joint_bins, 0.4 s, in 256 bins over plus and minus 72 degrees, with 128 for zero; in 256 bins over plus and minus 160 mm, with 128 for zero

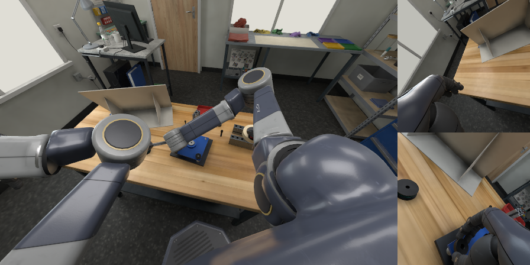R joints 30 90 -119 104 42 -69 109, 492 -127 866, 0 0 -100, 96 -27 0, 20, tips 16 27 124, 23 61 125, 6 63 125, -10 40 58, -21 40 53. L joints -38 95 65 111 -69 -99 -66, 467 275 1120, 0 0 -100, -100 -1 0, 96, tips 15 12 123, 21 -106 124, 4 -106 125, -13 -107 122, -28 -104 102. Torso joints 583. Base. Head -30 50. Camera 101 -38 1440, 56 -32 -76, -50 -87 0

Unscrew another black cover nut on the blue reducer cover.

141 144 114 128 130 192 76 14 128 128 128 128 126 127 128 128 128 127 129 128 128 129 127 128 129 127 127 127 128 128 255 128 128 128 128 128 128 128 128 128 128 128 128 128 128 128 125 128 128 128 128 128
